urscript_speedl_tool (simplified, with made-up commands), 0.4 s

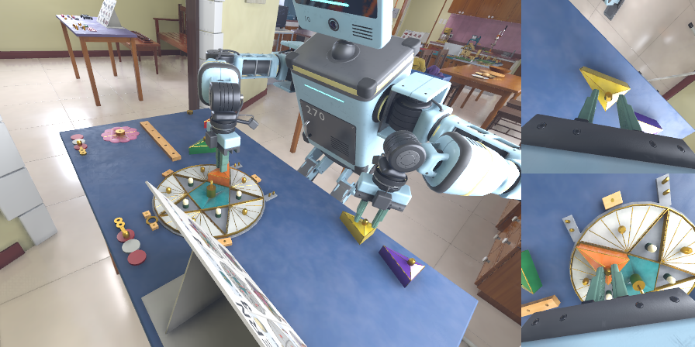R -56 433 618, 1 100 0, 55 0 -83, 13. L 338 441 461, 1 100 0, 94 -1 -35, 34. Base. Camera 495, 8 58 81, 99 -14 0

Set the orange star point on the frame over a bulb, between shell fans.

right: speedl(in_tool([-0.001, 0.000, 0.017, 0.00, 0.00, 0.00]), a=5)
right: rq_move(255)
left: speedl(in_tool([0.001, 0.000, 0.002, 0.00, 0.00, 0.00]), a=5)
left: rq_move(177)
set_base([0.000, 0.000, 0.000])
